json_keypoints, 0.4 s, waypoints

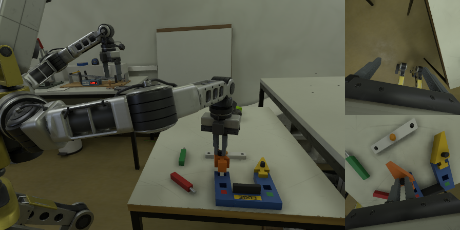R 492 -424 809, 0 0 -100, 41 -91 0, 13. L 481 206 991, 0 0 -100, 0 -100 0, 110. Base. Camera -28 -790 1169, 62 70 -35, 73 -68 -6
{"right": {"points": [491.5, -423.9, 929.2, 485.2, -409.0, 809.2, 498.3, -438.7, 809.2]}, "left": {"points": [480.9, 205.8, 1111.3, 481.0, 140.8, 991.3, 480.9, 270.8, 991.3]}, "base": [0.0, 0.0, 0.000]}

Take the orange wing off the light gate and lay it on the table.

{"right": {"points": [491.6, -423.9, 936.2, 487.7, -414.7, 816.2, 495.8, -433.0, 816.2]}, "left": {"points": [481.0, 205.7, 1111.2, 481.1, 140.7, 991.2, 481.1, 270.7, 991.2]}, "base": [-0.1, 0.1, 0.000]}
